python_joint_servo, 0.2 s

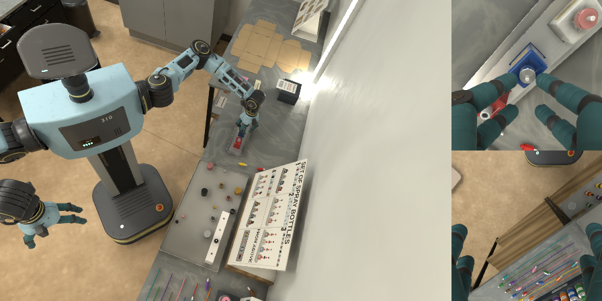R joints -19 131 45 121 132 -85 -38, 357 -201 399, 0 0 -100, 0 100 0, 112, tips 19 -66 131, 19 66 131, -19 66 131, -19 -66 131. L joints 98 127 -116 98 -98 72 57, 174 624 100, 0 0 -100, 11 99 0, 17, tips 19 16 131, 19 -17 131, -19 -17 131, -19 17 131. Torso joints 724. Base. Camera 711 15 1198, -37 35 -86, 51 85 13
right.servo_j([-0.339, 2.282, 0.782, 2.119, 2.303, -1.478, -0.661])
right.gripper.move(0.112)
right.move_thumb(0.019, -0.066, 0.131)
right.move_index(0.019, 0.066, 0.131)
right.move_middle(-0.019, 0.066, 0.131)
right.move_ring(-0.019, -0.066, 0.131)
left.servo_j([1.716, 2.218, -2.022, 1.713, -1.709, 1.254, 0.995])
left.gripper.move(0.017)
left.move_thumb(0.019, 0.016, 0.131)
left.move_index(0.019, -0.017, 0.131)
left.move_middle(-0.019, -0.017, 0.131)
left.move_ring(-0.019, 0.017, 0.131)
torso.move(0.724)
base.move(0.000, 0.000, 0.000)

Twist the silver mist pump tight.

right.servo_j([-0.338, 2.282, 0.783, 2.118, 2.304, -1.480, -0.661])
left.servo_j([1.749, 2.213, -2.026, 1.669, -1.715, 1.274, 1.533])
left.move_ring(-0.019, 0.016, 0.131)
